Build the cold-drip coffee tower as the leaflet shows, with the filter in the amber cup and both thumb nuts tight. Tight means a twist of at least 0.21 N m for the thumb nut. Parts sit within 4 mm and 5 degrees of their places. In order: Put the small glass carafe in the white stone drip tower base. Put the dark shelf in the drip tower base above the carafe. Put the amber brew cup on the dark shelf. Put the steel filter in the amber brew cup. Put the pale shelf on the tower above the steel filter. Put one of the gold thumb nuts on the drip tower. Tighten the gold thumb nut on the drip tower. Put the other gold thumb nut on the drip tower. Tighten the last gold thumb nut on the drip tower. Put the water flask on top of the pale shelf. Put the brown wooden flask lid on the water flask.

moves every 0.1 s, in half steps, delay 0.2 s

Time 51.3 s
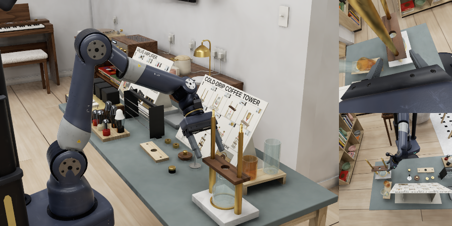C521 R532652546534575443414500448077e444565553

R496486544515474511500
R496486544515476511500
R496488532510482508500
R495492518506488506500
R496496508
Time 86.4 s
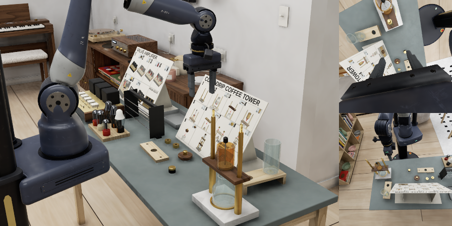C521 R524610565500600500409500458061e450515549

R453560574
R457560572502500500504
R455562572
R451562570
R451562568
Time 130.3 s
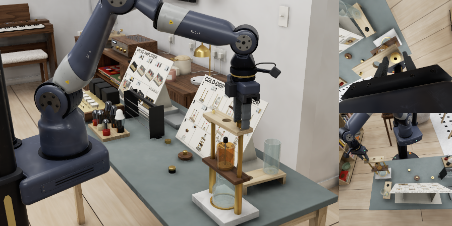C521 R549614512500600500526500403042e471527530

hold
R498498502502500500496
hold
R500500500500500500496
hold
R498498500500500500496
R498498500
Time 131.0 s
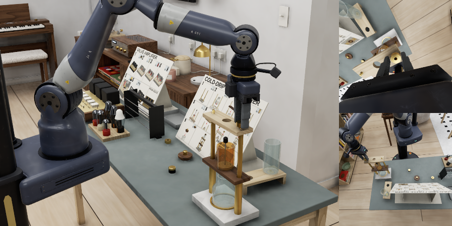C521 R549614512500600500525500403034e471527530

R498498500500500500496
hold
R498500502500500500496
hold
hold
R498500500
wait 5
R498498500
hold
hold
hold
hold
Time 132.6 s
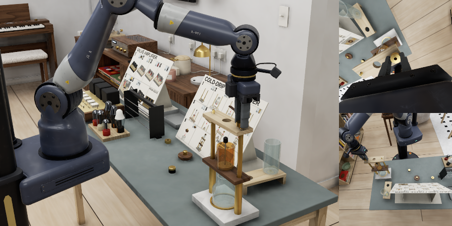C521 R549614512500600500525500403027e471527530

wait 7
R498498500500510500500
R498498500500540500500
R498498500500568500500
R498498500500580500500
R498498500500580500500
R498498500500580500500
R498498500500580500500
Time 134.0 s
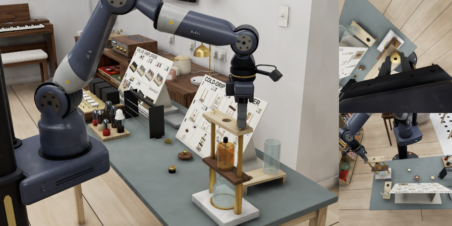C521 R549614512500600500483500401027e471527530

R498498500500580500500
R498498500500578500500
R498498500500580500500
R498498500500580500500
R498498500500578500500
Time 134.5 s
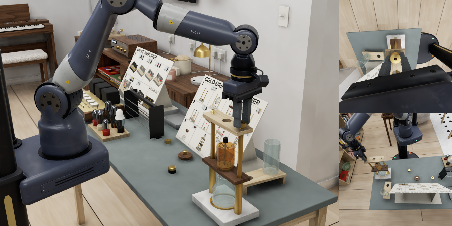C521 R549614512500600500421500439027e471526530

R498498500500578500500
R498498500500580500500
R498498500500582500500
R498498500500580500500
R498498500500580500500
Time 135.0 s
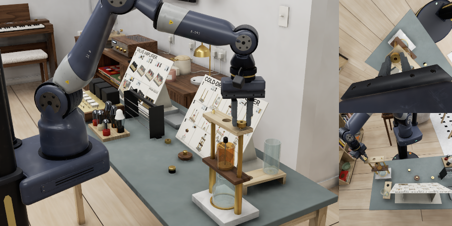C521 R548614512500600500400500509027e471526530

R498498500500580500500
R498498500500580500500
R498498500500580500500
R498498500500580500500
R498498500500570500500
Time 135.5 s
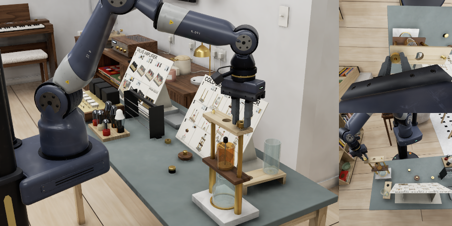C521 R548614512500600500433500574027e471526530

R498498500500540500500
hold
hold
R498498500500500500515
hold
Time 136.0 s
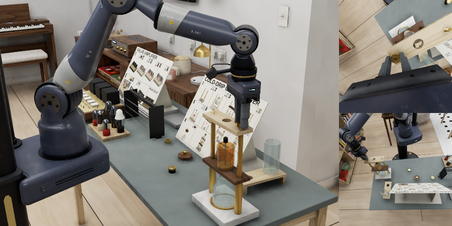C521 R548614512500600500475500597027e471527530

hold
hold
hold
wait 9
R498500500500492500500
R498500500500470500500
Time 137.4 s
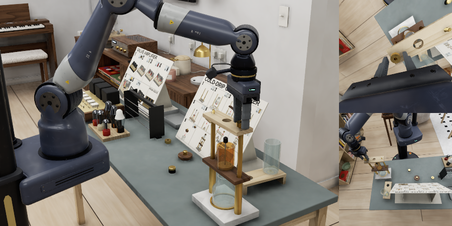C521 R548614512500600500475500597042e471527530

R500500500500448500500
R500498500500438500500
R498498500500438500500
R498498500500438500500
R498498500500438500500
